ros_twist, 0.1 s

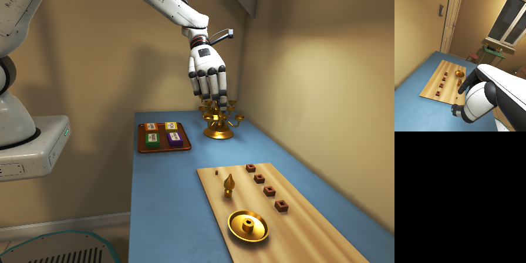R 677 -53 199, 24 -14 -96, -25 -96 8, 20, tips 21 37 176, 21 94 178, 9 62 106, -14 57 94, -30 56 84. Base. Camera 393 -678 392, 29 87 -39, 95 -30 5

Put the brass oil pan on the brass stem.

twist: {linear: {x: -0.044, y: -0.214, z: -0.072}, angular: {x: -0.06, y: -0.22, z: -0.43}}
gripper: {position: 0.020}
thumb: {thumb_x: 0.000, thumb_y: 0.000, thumb_z: 0.000}
index: {index_x: 0.000, index_y: 0.000, index_z: 0.000}
middle: {middle_x: 0.000, middle_y: 0.000, middle_z: 0.000}
ring: {ring_x: 0.000, ring_y: 0.000, ring_z: 0.000}
little: {little_x: 0.000, little_y: 0.000, little_z: 0.000}
cmd_vel: {linear: {x: 0.000, y: 0.000}, angular: {z: 0.00}}
